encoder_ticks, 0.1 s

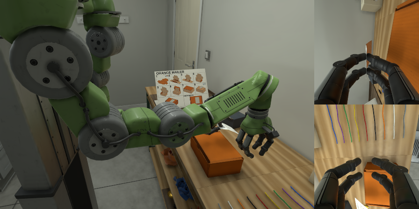R joints -18 19 51 39 43 -127 -123, 614 -28 1042, 13 1 -99, -99 -11 -13, 21, tips 19 -19 147, 18 19 147, -18 19 146, -18 -18 147. L joints -16 -28 20 106 -39 -37 60, 553 165 1035, 96 13 -24, -23 -4 -97, 0, tips 18 4 146, 18 -6 146, -18 -6 146, -18 5 145. Torso joints 825. Base. Camera 244 -518 1464, 4 91 -42, 100 -5 -2
1838,2264,2627,2493,2537,605,647,21,19,-19,147,18,19,147,-18,19,146,-18,-18,147,1861,1727,2270,3257,1601,1624,2731,0,18,4,146,18,-6,146,-18,-6,146,-18,5,145,825,0,0,2048

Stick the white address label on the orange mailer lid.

1837,2260,2627,2498,2534,609,645,21,19,-19,147,18,19,147,-18,19,147,-18,-19,147,1791,1682,2255,3308,1548,1583,2812,0,18,-14,136,18,20,131,-18,18,131,-18,-16,133,825,0,0,2048
